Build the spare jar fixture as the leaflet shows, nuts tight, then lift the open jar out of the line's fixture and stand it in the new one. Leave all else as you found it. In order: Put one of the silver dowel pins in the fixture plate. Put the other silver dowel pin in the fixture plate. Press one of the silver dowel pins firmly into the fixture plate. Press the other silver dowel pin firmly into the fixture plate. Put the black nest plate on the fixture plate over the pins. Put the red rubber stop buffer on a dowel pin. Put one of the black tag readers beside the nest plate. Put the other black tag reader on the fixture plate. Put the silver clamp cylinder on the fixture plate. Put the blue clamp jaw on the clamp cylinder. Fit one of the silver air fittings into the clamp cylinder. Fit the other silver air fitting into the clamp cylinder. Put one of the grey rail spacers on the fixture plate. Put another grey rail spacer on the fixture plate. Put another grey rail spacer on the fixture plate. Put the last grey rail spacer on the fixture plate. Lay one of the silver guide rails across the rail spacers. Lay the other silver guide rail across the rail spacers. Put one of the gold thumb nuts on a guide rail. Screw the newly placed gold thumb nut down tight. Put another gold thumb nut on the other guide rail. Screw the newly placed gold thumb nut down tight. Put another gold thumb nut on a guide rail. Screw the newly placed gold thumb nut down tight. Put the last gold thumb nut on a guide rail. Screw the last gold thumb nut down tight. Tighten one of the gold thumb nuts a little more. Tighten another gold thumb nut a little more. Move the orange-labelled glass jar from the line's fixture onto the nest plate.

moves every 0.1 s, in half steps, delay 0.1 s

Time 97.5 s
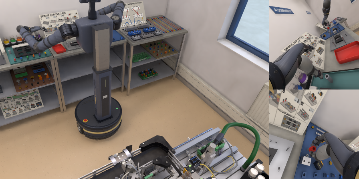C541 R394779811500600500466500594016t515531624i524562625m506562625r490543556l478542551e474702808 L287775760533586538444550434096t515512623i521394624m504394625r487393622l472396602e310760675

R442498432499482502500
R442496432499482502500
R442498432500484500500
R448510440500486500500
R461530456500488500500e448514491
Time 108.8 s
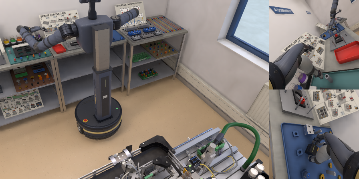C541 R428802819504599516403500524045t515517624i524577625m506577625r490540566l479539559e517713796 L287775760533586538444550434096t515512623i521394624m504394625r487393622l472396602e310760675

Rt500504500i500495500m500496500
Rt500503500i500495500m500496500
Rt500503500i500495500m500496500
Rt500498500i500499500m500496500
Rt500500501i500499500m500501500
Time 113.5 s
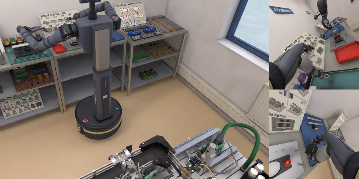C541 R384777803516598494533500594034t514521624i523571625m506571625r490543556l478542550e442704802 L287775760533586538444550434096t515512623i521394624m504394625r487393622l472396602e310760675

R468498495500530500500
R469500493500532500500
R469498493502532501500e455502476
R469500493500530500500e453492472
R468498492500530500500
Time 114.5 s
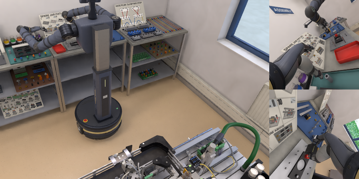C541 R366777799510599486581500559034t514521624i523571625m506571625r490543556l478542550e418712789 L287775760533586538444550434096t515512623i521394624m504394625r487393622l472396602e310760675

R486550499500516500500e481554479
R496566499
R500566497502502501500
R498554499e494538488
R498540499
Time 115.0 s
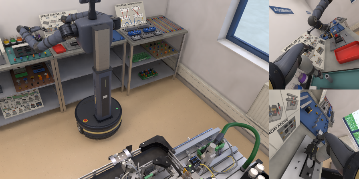C541 R364793798509599486585500553034t514521624i523571625m506571625r490543556l478542550e414725784 L287775760533586538444550434096t515512623i521394624m504394625r487393622l472396602e310760675

R500524500
hold
hold
hold
R500498500498500499500
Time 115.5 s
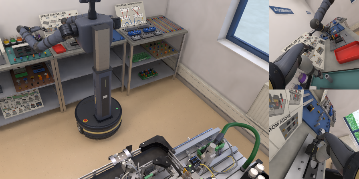C541 R363796798509599486585500553034t514521624i523571625m506571625r490543556l478542550e414727783 L287775760533586538444550434096t515512623i521394624m504394625r487393622l472396602e310760675

hold
R500500500497500497500
R502500501
hold
R500498500501502498500
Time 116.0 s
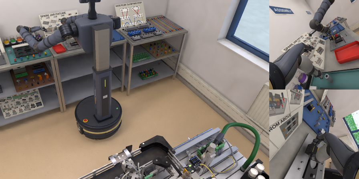C541 R364796798510598484585500553034t514521624i523571625m506571625r490543556l478542550e413727782 L287775760533586538444550434096t515512623i521394624m504394625r487393622l472396602e310760675

hold
R501498498500500500500
hold
Rm500488496
R500500500
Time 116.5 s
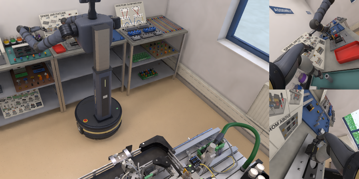C541 R364796798510598484585499552034t514521624i523571625m506571625r490543556l478542550e413727782 L287775760533586538444550434096t515512623i521394624m504394625r487393622l472396602e310760675

R500504500
R501506498
R501508498
R502508501
R500508500
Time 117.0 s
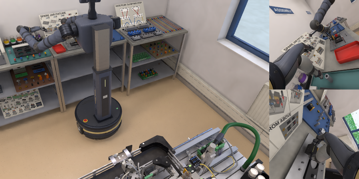C541 R364798799510598484585499552034t515521624i524571625m506571625r490543556l478542550e413728781 L287775760533586538444550434096t515512623i521394624m504394625r487393622l472396602e310760675

R501506498
R501506498
R500508500
R500508500
R501506498
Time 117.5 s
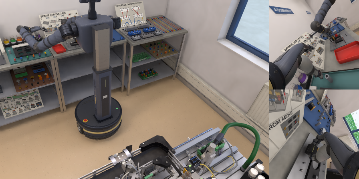C541 R364799799510598484585499552034t515521624i523570625m506571625r490543556l478542550e412729781 L287775760533586538444550434096t515512623i521394624m504394625r487393622l472396602e310760675

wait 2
Rt502525493i499486497m499487496
R501510498t502528492i499485496m499486495
R501512498
R501512498i498485496
R501514498
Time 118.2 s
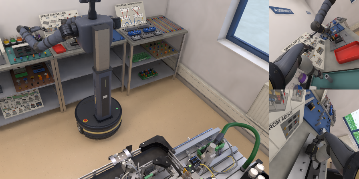C541 R364800799510598485585499552034t514521624i523570625m506570625r490543556l478542550e412729780 L287775759533586538444550434096t515512623i521394624m504394625r487393622l472396602e310760675

R501516498t503528491
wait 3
R500516497
hold
hold
R498502499
R500504497
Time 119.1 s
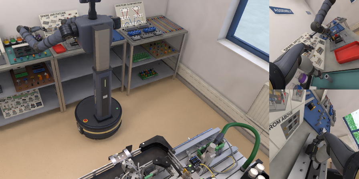C541 R363799799510598485585499552034t514521624i523570625m506570625r490543556l478542550e412729780 L287775759533586538444550434096t515512623i521394624m504394625r487393622l472396602e310760675

R500502497e506510502
R501498496t502522495i499489498m500490497
R501498496t500507499i500496499m500496499
Rt499499500i500501500m500501500
Rt499498500i500502500m500502500
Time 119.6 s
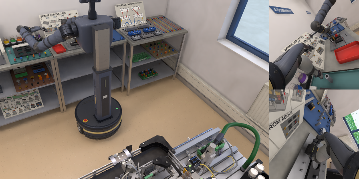C541 R364799798510598484585499552036t515520624i524571625m506572625r490543556l478542550e413730781 L287775760533586538444550434096t515512623i521394624m504394625r487393622l472396602e310760675

Rt499497500i499503500m500503500
Rt500496500i499504500m500504500
Rt500496500i500506500m500506500r500498504l501498502
Ri500504500m500504500r500499504l500498505
Rr500498507l500499504
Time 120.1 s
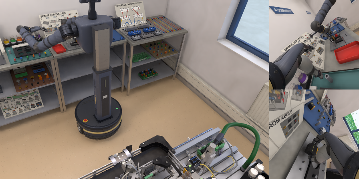C541 R363799798510598484585499552048t514515624i523578625m506578625r490542558l479540552e413730781 L287775760533586538444550434096t515512623i521394624m504394625r487393622l472396602e310760675

Rt501500500l500499506
Rr500500504
Rr500500502l501499504
Rr500500502
hold
Rr500500502
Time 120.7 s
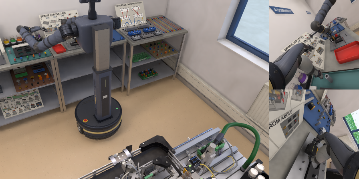C541 R363799798510598484585499552048t515515624i523578625m506578625r490541565l479539559e413730781 L287775760533586538444550434096t515512623i521394624m504394625r487393622l472396602e310760675

R500496500r500499501
R500482500
R500462500
R500440503500498500500
R502428507499496502500
R512438514500490503500
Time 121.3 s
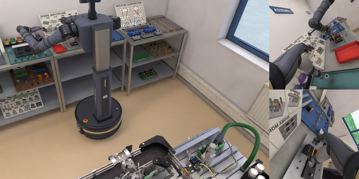C541 R363789799510598485585499553048t515515624i523578625m506578625r490540566l479539559e415723785 L287775760533586538444550434096t515512623i521394624m504394625r487393622l472396602e310760675

R524460522502484504500
R535482530503476505500e549464545
R541496535503470505500
R544500538503470505500
R544500538503470505500
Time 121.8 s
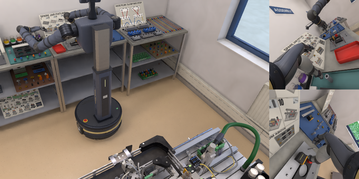C541 R371782806509599489572501570048t515515624i523578625m506578625r490540566l479539559e429715796 L287775760533586538444550434096t515512623i521394624m504394625r487393622l472396602e310760675

R544496538505470507500
R547498538505470507500
R545498539503470505500
R545500539503470505500
R544500538505470507500
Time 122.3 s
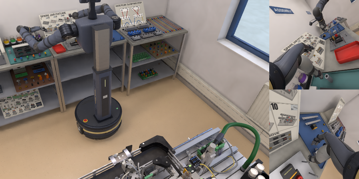C541 R384781817505600495548502588048t515515624i523578625m506578625r490540566l479539559e448710805 L287775760533586538444550434096t515512623i521394624m504394625r487393622l472396602e310760675

R542500537505470507500
R540498537503470505500
R537496540502468507500
R532500544502468504500
R526504544502470501500
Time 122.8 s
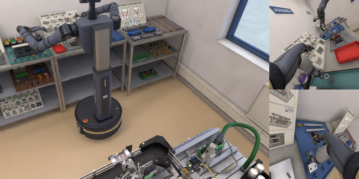C541 R395781828500600499520501598048t515515624i523578625m506578625r490540566l479539559e468707808 L287775760533586538444550434096t515512623i521394624m504394625r487393622l472396602e310760675

R524506550502470501500
R523508554500468500500
R523508554500468500500
R521508553502470501500
R519508553502470501500
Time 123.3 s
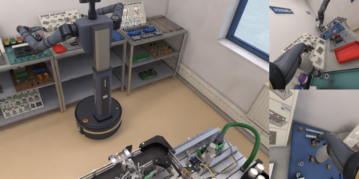C541 R401783842500600500490500599048t515515624i523578625m506578625r490540566l479539559e481708808 L287775760533586538444550434096t515512623i521394624m504394625r487393622l472396602e310760675

R517506555500468500500
R519506553499468502500
R520508552500468503500
R521512550502470501500e515500497
R521516548500472500500
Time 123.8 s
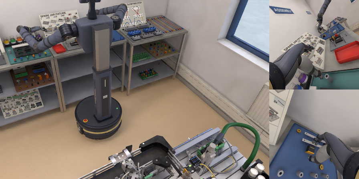C541 R406785857499600499460500592048t515515624i523578625m506578625r490540566l479539559e488709807 L287775760533586538444550434096t515512623i521394624m504394625r487393622l472396602e310760675

R513526531500482500500
R507538513502492501500
R502538504
R500528500
R498516499500500500500
